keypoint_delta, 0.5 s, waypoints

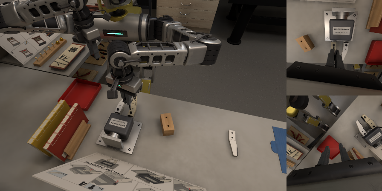R -221 396 560, 0 100 0, 63 0 -78, 30. L -80 477 369, 0 100 0, -88 0 48, 4. Base. Camera 638, -3 77 63, 100 4 0

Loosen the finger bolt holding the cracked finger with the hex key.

R500500500 L502515497502500496497500506 B500500500
